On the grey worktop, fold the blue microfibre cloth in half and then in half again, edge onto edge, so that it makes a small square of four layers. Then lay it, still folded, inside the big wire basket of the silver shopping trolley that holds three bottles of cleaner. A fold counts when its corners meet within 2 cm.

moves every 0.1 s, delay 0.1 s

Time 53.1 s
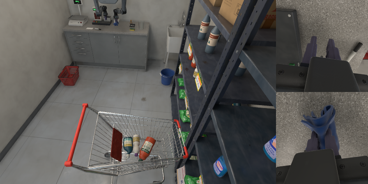C543 R396775999500600501599500486017e439703992 L345761999500600500476500403024e333707976

R529476482
R525480485499499500500
R519485489
R513490493
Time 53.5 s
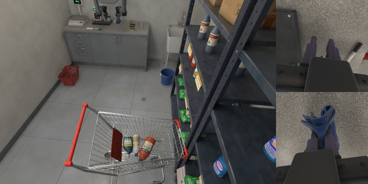C543 R408764999500600500599500488017e440706978 L345761999500600500476500403024e333707976

R506495496
hold
R500500500
hold
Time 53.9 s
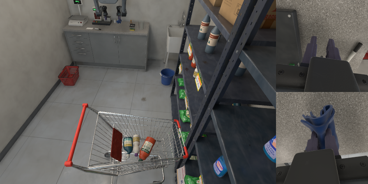C543 R411761999500600500599500488017e440707975 L345761999500600500476500403024e333707976

hold
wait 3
B499500500
B496498499
B492496498
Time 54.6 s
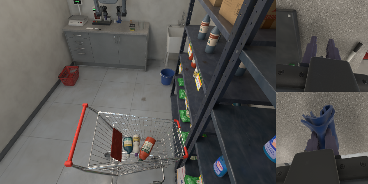C543 R411761999500600500599500488017e440707975 L345761999500600500476500403024e333707976

B488493496
B484491495
B479490494
B475488493
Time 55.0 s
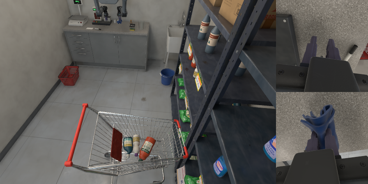C543 R415761999500600500599500487017e442707970 L349761999500600500475500403024e335707971

B472485492
B468483491
B464482489
B461481488
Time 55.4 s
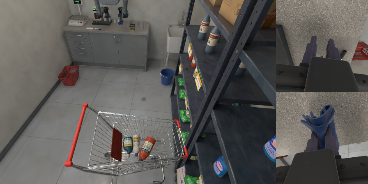C543 R423761999500600500599500484017e447707955 L356761999500600500472500404024e340707959

B458479488
B454477487
B451475486
B448474485
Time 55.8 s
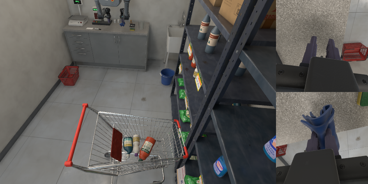C543 R433761999500600500598500480017e454707933 L366761999500600500469500405024e347707941

B446473484
B444472483
B442470483
B440469483
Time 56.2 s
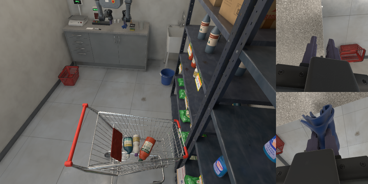C543 R445761987500600500597500476017e461707905 L379761998500600500464500407024e355707918

B438469482
B436469481
B435468481
B435468481
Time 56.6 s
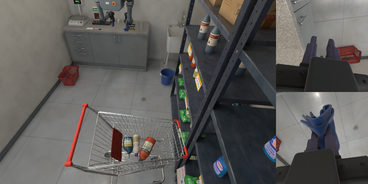C543 R456761954500600499596500470016e468707872 L391761969500600500459500409024e363707891

B435467481
B434467481
B434467481
B434467481
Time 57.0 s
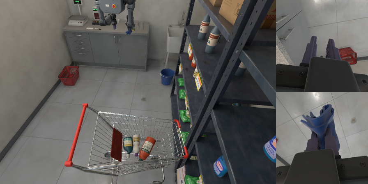C543 R467761920500600500594500465016e473707836 L402761938500600500453500412024e370707862

B435467481
B435468481
B436469482
B438469482
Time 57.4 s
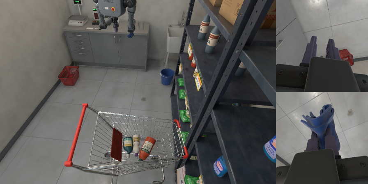C543 R475761884500600500591500459016e477707801 L411761906500600500448500414024e374707832

B440469482
B442470483
B443472484
B445473484
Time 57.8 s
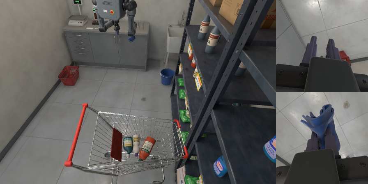C543 R480761852500600500589500455016e478707767 L418761877500600500444500417024e377707805

B448474485
B451475486
B454477487
B457478487
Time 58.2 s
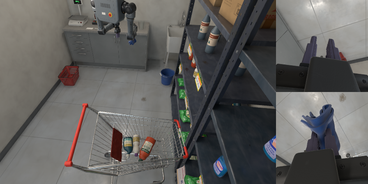C543 R483761824500600500587500451016e477707739 L423761851500600500440500420024e379707780

B461480488
B464482489
B467484491
B471485492
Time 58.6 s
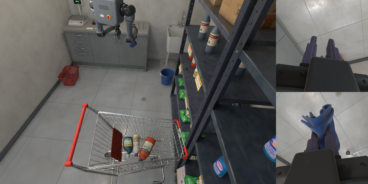C543 R485761800500600500585500447016e475707712 L426761830500600500437500422024e379707758

B475487493
B479489494
B483491495
B487493496
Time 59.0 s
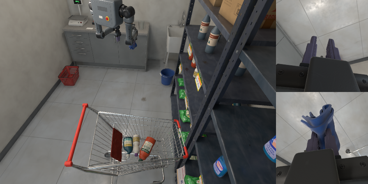C543 R486761789500600500584500446016e474707703 L427761820500600500436500423024e379707750

B492496497
B496498499
B498498499
B497496499
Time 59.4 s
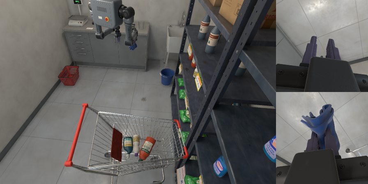C543 R486761785500600500584500445016e474707698 L427761817500600500435500424024e378707746

B495493498
B492489496
B489485494
B486481493
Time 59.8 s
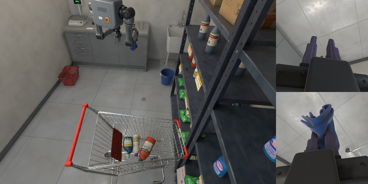C543 R489761779500600500583500444016e476707692 L430761811500600500434500425024e381707741

B483477493
B481473491
B479470490
B476467489
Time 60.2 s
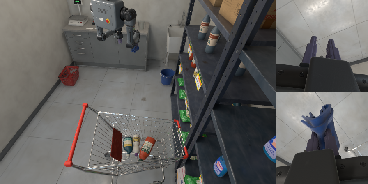C543 R495761766500600500582500442016e479707681 L437761800500600500433500426024e385707732

B474464488
B472462486
B469459485
B467456485
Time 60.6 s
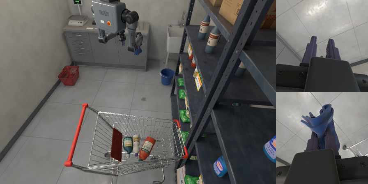C543 R504761744500600500579500439016e485707661 L448761780500600500430500429024e393707716

B466453484
B464451483
B462448482
B461447482
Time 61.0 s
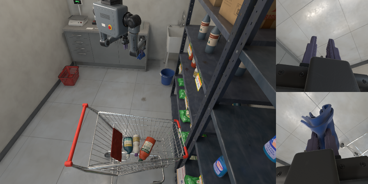C543 R514761715500600500576500435016e491707634 L460761754500600500426500433024e402707693

B460445481
B459444481
B458443481
B457442480
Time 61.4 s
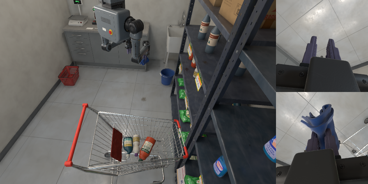C543 R525761681500600500572500431016e496707601 L473761723500600500422500437024e411707666

B456442479
B456441479
B456440480
B456440480
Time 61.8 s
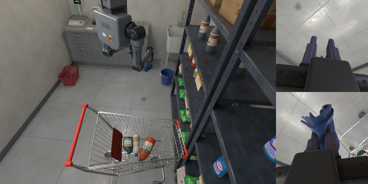C543 R534761643500600500568500426016e500707566 L484761689500600500418500442024e419707636

B457441480
B457442480
B457443480
B458444480
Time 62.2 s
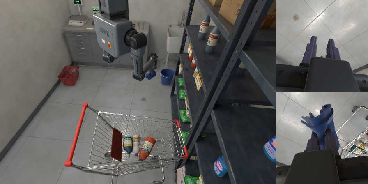C543 R540761606500600500563500422016e502707531 L494761654500600500415500447024e425707605

B459445481
B461446482
B462447482
B463450482
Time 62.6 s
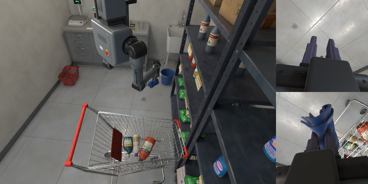C543 R544761570500600500558500419016e501707497 L500761621500600500412500452024e429707576

B465452483
B467455485
B469457486
B470460486
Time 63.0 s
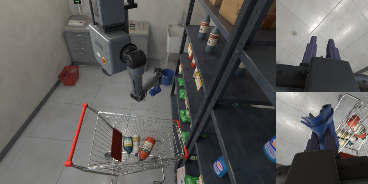C543 R546761540500600500554500416016e500707468 L505761593500600500410500457024e432707551

B472463487
B475466488
B478469489
B480472490
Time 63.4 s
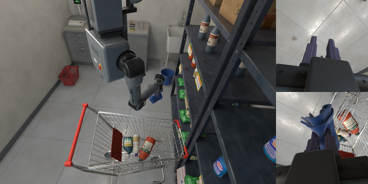C543 R546761516500600500551500414016e497707446 L507761571500600500408500460024e432707531

B483476492
B486480493
B488483494
B490487496
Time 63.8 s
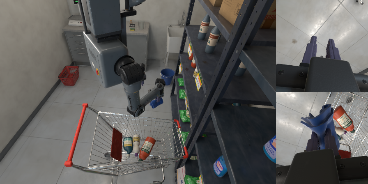C543 R546761500500600500549500413016e494707429 L508761556500600500407500463024e432707516

B493491497
B496494498
hold
hold
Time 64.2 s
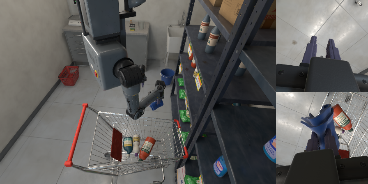C543 R545761496500600500548500412016e494707425 L508761552500600500407500463024e432707512

hold
hold
hold
hold
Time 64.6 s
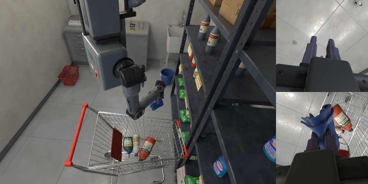C543 R545761496500600500548500412016e494707425 L508761552500600500407500463024e432707512

hold
R502503487500504500500
R504506472500507500500
R506510457500509500500
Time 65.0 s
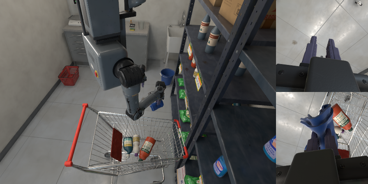C543 R546762493500600500545500411016e493707424 L508761552500600500407500463024e432707512

R507511448500511500500
R508512443500512500500
R508513444500512500500
R508513444499512499500
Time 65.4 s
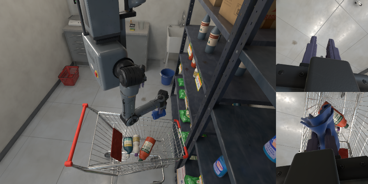C543 R549767470499600501531501405016e484707413 L508761552500600500407500463024e432707512

R508512444499512499500
R508513444500512500500
R508517447500512500500
R507526451499512500500
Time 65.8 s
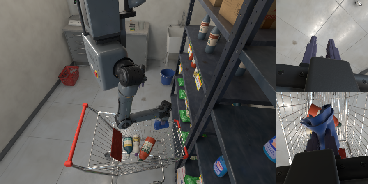C543 R553773445500600501514501401016e475706406 L508761552500600500407500463024e432707512

R507535457499511499500
R505544470500507499500e513499477
R503552482
R501556492
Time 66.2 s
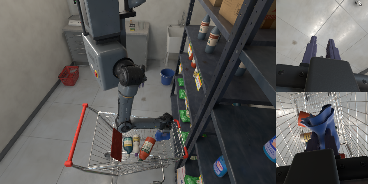C543 R555790429500600500502500400016e476705399 L508761552500600500407500463024e432707512

R500556499
R500550501
R500541501
R499530500
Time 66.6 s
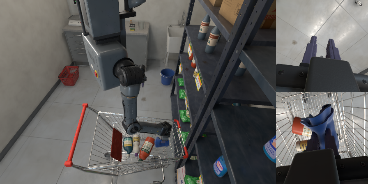C543 R556814428500600500502500400016e488706396 L508761552500600500407500463024e432707512

R499521500
R500511500
hold
R500500500
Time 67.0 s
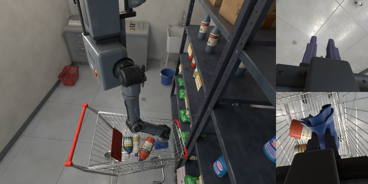C543 R555822428500600500502500400016e495706399 L508761552500600500407500463024e432707512

hold
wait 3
L500501500
R500504500e501504500 L500504500e500504500
R500509500e501509500 L500509500e500509500
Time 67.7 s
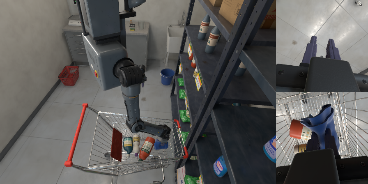C543 R555822428500600500502500400016e495706399 L508762552500600500407500463024e432707513

R500514500e500515500 L500514500e500515499
R500518500e499519500 L500518500e500519500
R500523500e501521502 L500522500e499521501
R500526500e504521504 L500526500e498521504
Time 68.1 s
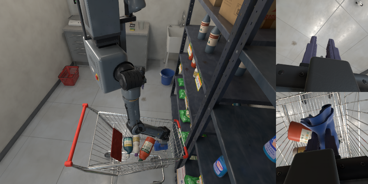C543 R555829428500600500502500400016e495712399 L508769552500600500407500463024e432713513

R500524500e503520502 L500524500e499520503
R500520500e500520500 L500520500e500520501
R500519499e499520500 L500520500e500520500
R500519500e499520500 L500519500e500520499
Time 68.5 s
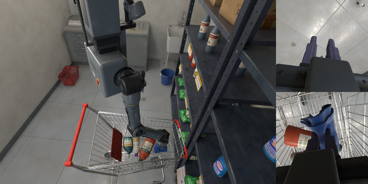C543 R556839428500600500502500400016e496721400 L509779552500600500407500463024e432722514

R499520501e499520500 L500519500e500520499
R500521500e500520501 L500521500e500520500
R500520499e500520500 L500520500e500520500
R500519500e500520500 L500520500e500520500
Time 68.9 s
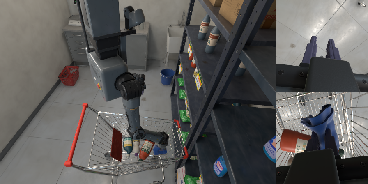C543 R555849428500600500502500400016e496730400 L508788552500600500407500463024e432731514

R500519500e499520500 L500519500e500520499
R500520500e499521500 L500519500e500520499
R500520500e499521500 L500520500e500521499
R500520500e499521500 L500520500e500521500
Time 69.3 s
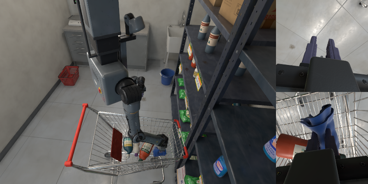C543 R555857428500600500502500400016e496739400 L509797552500600500407500463024e432740514

R500520500e500520500 L500521500e500520500
R500520500e500520501 L500521500e500520500
R500519500e499520501 L500519500e500520500
R500519500e499520500 L500518500e500520499
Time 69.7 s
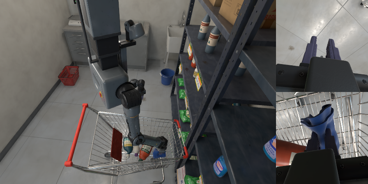C543 R555866428500600500502500400016e496748400 L508806552500600500407500463024e432749514

R500519500e499520500 L500519500e501520499
R500517500e498520499 L500518500e501520498
R500513500e496519497 L500513500e502518496
R500508500e497512498 L500507500e502512497
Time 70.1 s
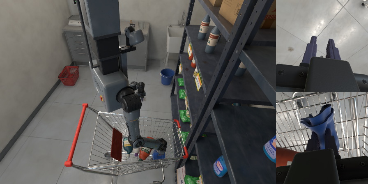C543 R555874428500600500502500400016e495757400 L508814552500600500407500463024e432758513

Re499504500 L500503499
hold
hold
hold
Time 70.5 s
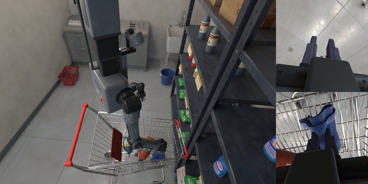C543 R555875428500600500502500400016e495760399 L508815552500600500407500463024e432761512

hold
R500502500
R500504500
R500506500
R501506500
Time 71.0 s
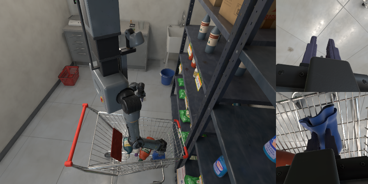C543 R555876428500600500502500400016e495760399 L508815552500600500407500463024e432761512

R501505500
R499506500
R499506500
R500506500
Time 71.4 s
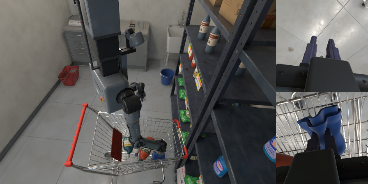C543 R555879428500600500502500400016e497760401 L508815552500600500407500463024e432761512

R500506500
R499506500
R499507500
R499500500
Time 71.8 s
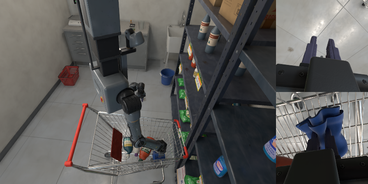C543 R556881428500600500502500400016e499760402 L509815552500600500407500463024e432761512

hold
hold
hold
hold
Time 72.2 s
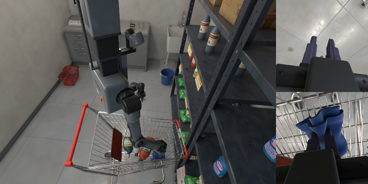C543 R556880428500600500502500400016e499760402 L508815552500600500407500463024e432761512

hold
R499501500500500500540
R499501500500500500540
R499501499500500500540
R499501500500500500540
R499501500500500500540
R499501500500500500528
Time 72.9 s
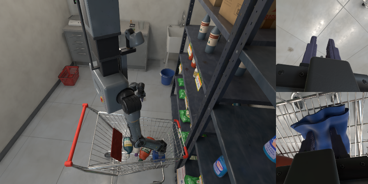C543 R556880428500600500503500400044e499760402 L508815552500600500407500463024e432761512

hold
hold
R500500500
R500495500
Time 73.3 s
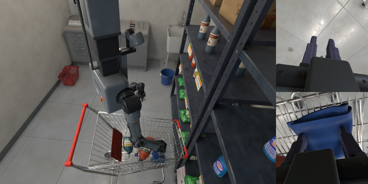C543 R555880428500600500503500400072e499760402 L508815552500600500407500463024e432761512

R500488500
R500478499
R500468500
R500457500
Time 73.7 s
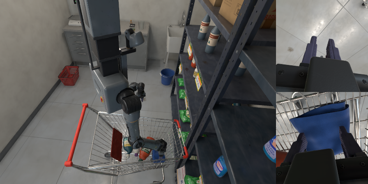C543 R555875428500600500503500400072e494760399 L508815552500600500407500463024e432761512

R500447501
R501443500
R501443501
R501448501
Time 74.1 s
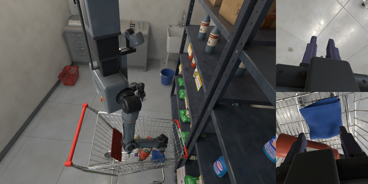C543 R555853428501600500503500400072e482759395 L508815552500600500407500463024e432761512

R500456500
R500467500
R500477500
R500487500
